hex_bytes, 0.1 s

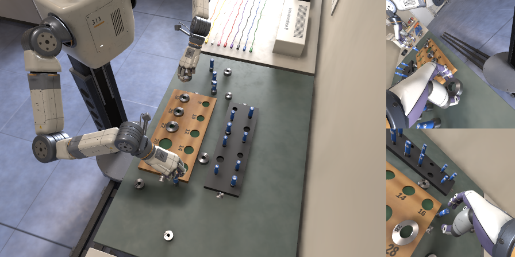R -85 908 463, 0 100 0, 98 0 -22, 52, tips 15 14 124, 23 81 126, 6 80 125, -10 40 67, -21 39 60. L -34 954 974, 0 100 0, 47 0 88, 46, tips 15 -16 124, 24 -77 125, 6 -77 125, -10 -41 57, -21 -41 52. Camera 1009, 0 82 58, 100 0 0

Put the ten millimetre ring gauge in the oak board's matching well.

6E185080A8048068827538008008008008008008008008008008008008008008007BE6F37B38067FE7ABAE48008008008008008008008008007F47F77FB800800800
